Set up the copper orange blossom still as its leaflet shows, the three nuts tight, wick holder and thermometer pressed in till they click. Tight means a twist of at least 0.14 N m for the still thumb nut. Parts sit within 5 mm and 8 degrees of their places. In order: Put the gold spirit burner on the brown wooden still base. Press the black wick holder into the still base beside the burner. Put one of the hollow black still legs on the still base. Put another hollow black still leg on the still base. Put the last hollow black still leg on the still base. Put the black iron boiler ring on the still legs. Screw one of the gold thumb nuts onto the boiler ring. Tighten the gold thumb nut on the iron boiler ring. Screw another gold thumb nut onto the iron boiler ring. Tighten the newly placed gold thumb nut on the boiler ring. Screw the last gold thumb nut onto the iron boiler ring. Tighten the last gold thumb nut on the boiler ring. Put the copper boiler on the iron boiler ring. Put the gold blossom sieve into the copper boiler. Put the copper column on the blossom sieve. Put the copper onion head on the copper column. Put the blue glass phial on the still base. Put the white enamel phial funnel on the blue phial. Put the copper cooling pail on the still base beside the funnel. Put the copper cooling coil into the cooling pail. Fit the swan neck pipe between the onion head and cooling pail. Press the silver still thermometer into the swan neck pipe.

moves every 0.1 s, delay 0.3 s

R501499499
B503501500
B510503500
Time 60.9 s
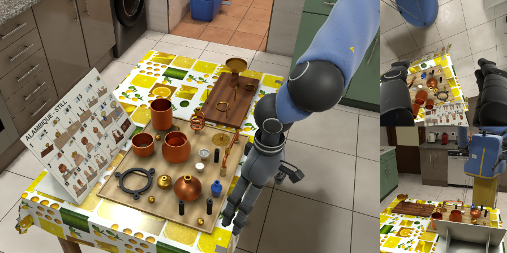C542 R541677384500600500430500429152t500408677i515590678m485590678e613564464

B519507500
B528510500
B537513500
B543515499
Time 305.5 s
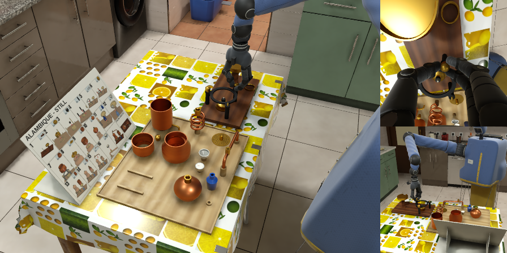C542 R551733578500600500577500436009t500483677i515515678m485515678e655614586

R501498498500535499500e497493498
R501497498500535500500e501502501
R501498498500535500500e503507502
R501498498500535500500e502508502
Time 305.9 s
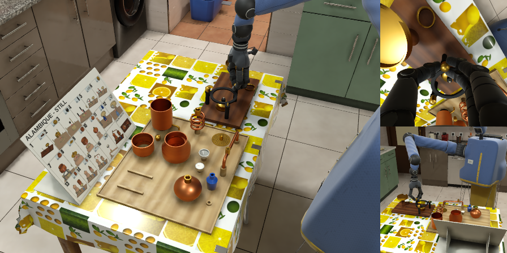C542 R552734578500600500532500405008t500484677i515515678m485514678e655615586

R501498498500534500500e501505502
R501498497500535500500e499494499
R501498497500535500500e498494498
R501498497500535500500e500502500
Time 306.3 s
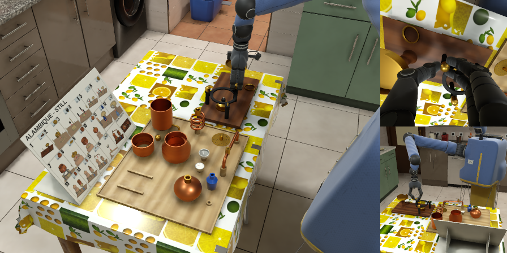C542 R552734578500600500478500402008t500484677i515515678m485514678e656616586

R500498497500535500500e501508502
R500498497500535500500e501509502
R500498497500535500500e500506502
R500497497500535500500e498494498
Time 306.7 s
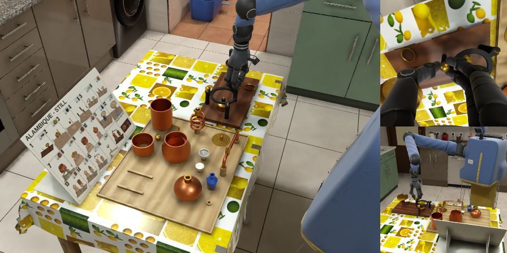C542 R552734578500600500431500428008t500484677i515514677m485514678e656614586

R500498497500535500500e498493498
R500497497500534500500e500503501
R500497498500535500500e501508502
R500498498500536500500e501508502
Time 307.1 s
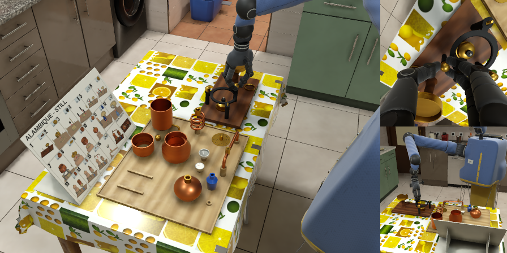C542 R553734578500600500403500474008t500484676i515514677m485514678e656614586

R499497498500535500500e501508502
R499497498500534500500e498500500
R499498498500529500500e497491498
R499497498500525500500e498495499
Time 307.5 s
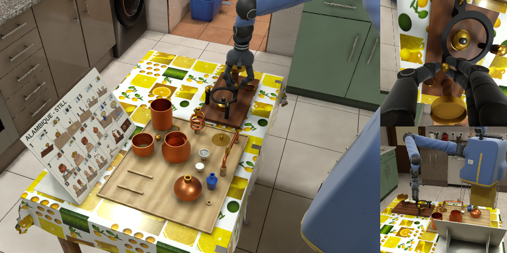C542 R553734577500600500404500528008t500484676i515515678m485515678e656615586

R499497498500519500500e500502500
R500498498500513500500e501504501
R500497498500507500500
Rt500510496i500493497m500493497
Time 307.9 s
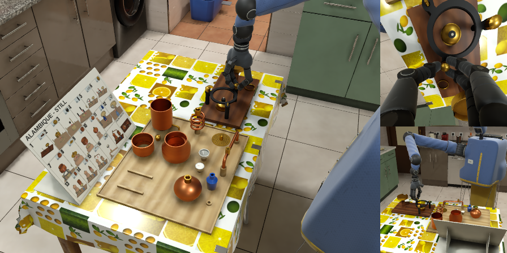C542 R552734577500600500426500568008t500484676i515515678m485515678e655613585

hold
Rt500508497i500495498m500494498
Rt500506498i500496499m500495499
Rt500502499i500498499m500498499
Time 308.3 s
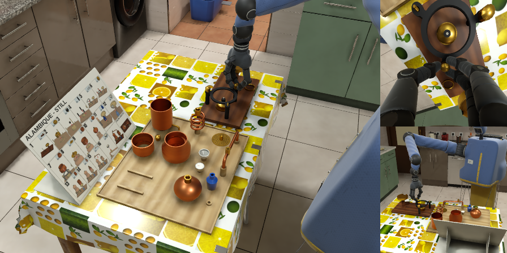C542 R552734577500600500436500577008t500484676i515515678m485515678e655614586

Rt500499500i500501500m500501500
Rt500498500i500502500m500502500
Rt500497500i500503500m500503500
Rt500496500i500504500m500504500
Rt500494500i500508500m500507500
R500499499t500495500i500506500m500507500
Ri500503500m500504500
Rm500501500
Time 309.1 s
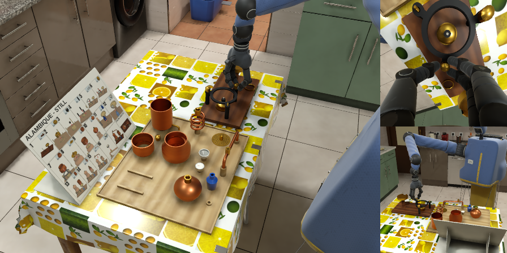C542 R552733577500600500435500576015t500480677i515518678m485518678e655614586

R500499499501499500500
R500499499501494500500
R501498499500487500500
R501498499500480500500
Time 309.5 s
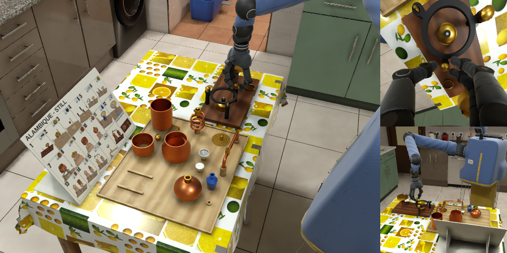C542 R552733577500600500435500576027t500475677i515524678m485525678e655614586

R500499499500473500500e499496499
R500499499500466500500e498494498
R500498500500460500500e499494498
R500498500500458500500e499494498
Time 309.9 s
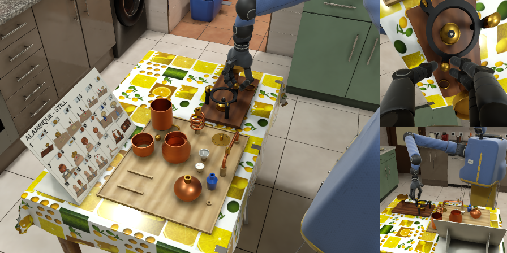C542 R553733577500600500422500563027t500475677i515524678m485525678e655613585

R500498500500458500500e498494498
R500499499500458500500e498494498
R499498499500457500500e497493497
R499498500500457500500e497493497
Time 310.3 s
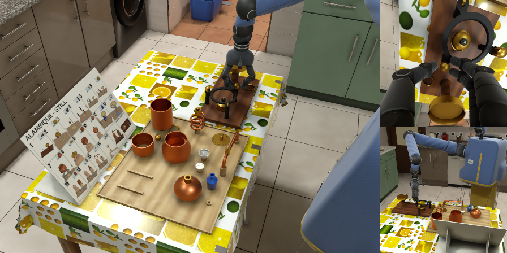C542 R553733577500600500400500509027t500475677i515524678m485525678e654610584

R500498500500458500500e497493498
R500498500500458500500e497492497
R499498499501458500500e499502501
R499498499501457500500e502510504
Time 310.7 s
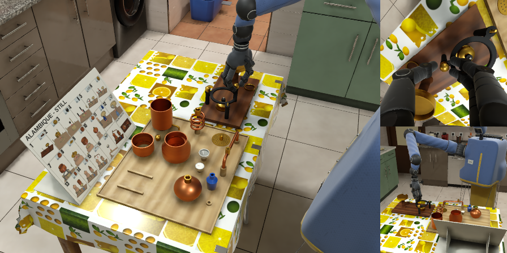C542 R552734578500600500416500446027t500475677i515524678m485525678e653606583

R499498499500457500500e500504501
R499499499500457500500e499502500
R498498498500458500500e501508503
R498498498500458500500
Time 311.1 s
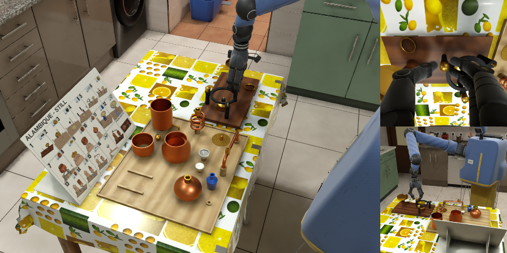C542 R552733578500600500466500406027t500475677i515524678m485525678e653605583

R499499499500457500500
R500499498500457500500
R499498498500458500500e500505502
R499498498500458500500e501507503
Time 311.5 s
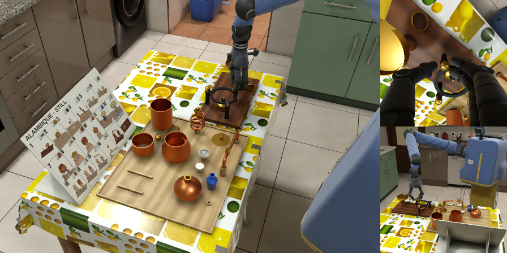C542 R552733578500600500523500403027t500475677i515524678m485525678e652606583

R500499498500458500500e499500500
R500499498501457500500e498495498
R500498497501458501500e501506503
R500498497500457500500e502509504
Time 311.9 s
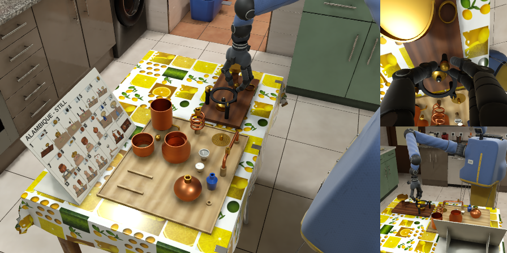C542 R551733578500600499583499444027t500475677i515524678m485525678e652606583

R500499498500458500500e499501500
R500499498500464500500e498496498
R500498498500470500500
R500498498500477500500e501506502
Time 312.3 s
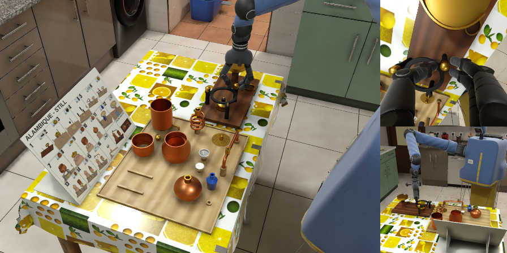C542 R551733577500600500600500507027t500475677i515524678m485525678e652606583

R500498498500484500500e503514505
R500499499500492500500e503512505
hold
hold
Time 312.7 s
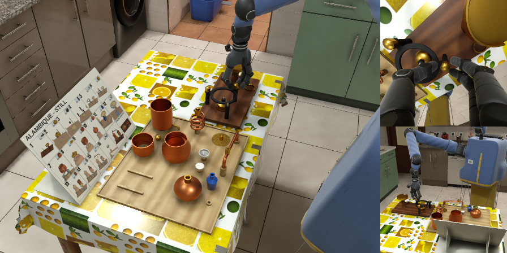C542 R551733577500600500585500552027t500475677i515524678m485525678e651605582

R500498498
Rt500505500i500496500m500495500
Ri500495500m500494500
Rt500506500i500495500m500494500
